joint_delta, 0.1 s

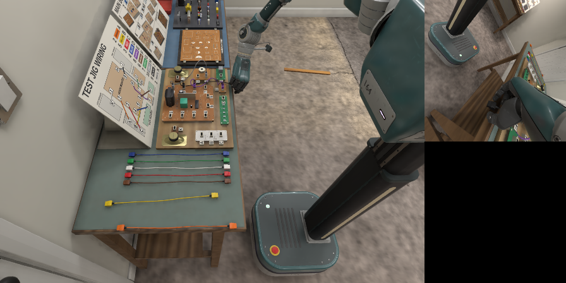R joints 73 83 -132 82 -19 38 20, 319 -459 772, 33 -10 -94, -8 99 -13, 16, tips 14 25 124, 15 68 126, 7 44 74, -10 40 66, -22 39 59. Torso joints 775. Base. Camera 455 369 1550, -3 -57 -82, -100 3 1

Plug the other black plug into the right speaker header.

R499500500500501500499498t501502500i500498500m500500500r500500500l500500500 B500500500
